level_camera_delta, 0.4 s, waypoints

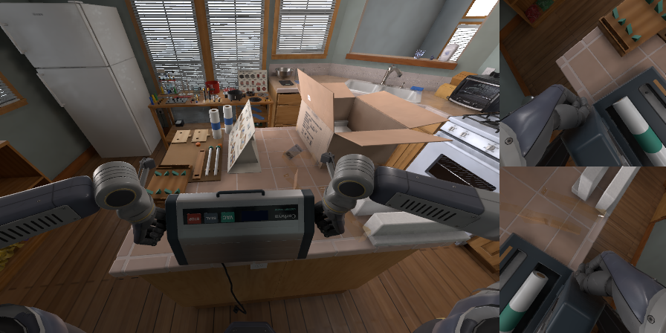R 173 459 266, -58 81 6, 82 57 7, 0, tips 35 69 99, 21 43 64, 6 40 64, -10 37 59, -22 38 55. L -219 459 246, 57 82 12, 82 -57 1, 0, tips 35 -69 100, 21 -43 64, 6 -40 64, -10 -38 59, -22 -38 54. Base. Head 0 41. Camera 1564, 0 66 75, 100 0 0

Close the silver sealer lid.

R485523574499497496500t499493503i500499501m500500500r500500500l500499500 L507523575499502503500t499504501i500501500m500500500r500500499l500501500 B500500500 E500500
